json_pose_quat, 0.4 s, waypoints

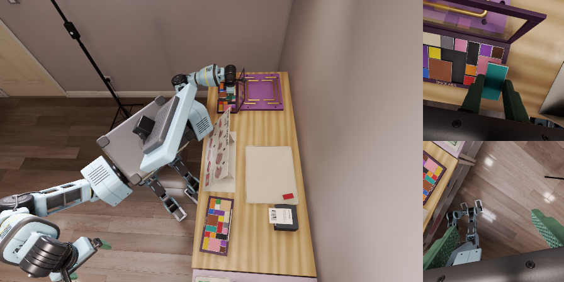R 358 -398 530, 0 0 -100, 0 -100 0, 110. L -29 623 140, 0 0 -100, 67 -75 0, 28. Base. Camera 690 -109 1310, -41 30 -86, 69 72 -7
{"right": {"position": [0.358, -0.398, 0.530], "rotation": [0.000, -1.000, 0.000, 0.000], "gripper": 0.110}, "left": {"position": [-0.029, 0.623, 0.140], "rotation": [0.001, 0.934, 0.357, 0.001], "gripper": 0.028}, "base": [0.000, 0.000, 0.000]}

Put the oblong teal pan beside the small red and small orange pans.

{"left": {"position": [-0.101, 0.641, 0.072], "rotation": [-0.002, 0.928, 0.372, 0.000], "gripper": 0.024}}
